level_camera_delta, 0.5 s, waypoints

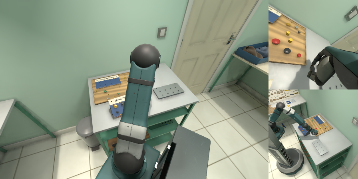R 104 699 675, 0 100 0, 25 0 97, 0, tips 18 36 106, 18 56 108, 6 45 65. Base. Head -60 46. Camera 748, 0 72 70, 100 0 0

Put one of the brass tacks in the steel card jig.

R608504474500522499500t501503498i501497498m500500500 B500500501 E501500
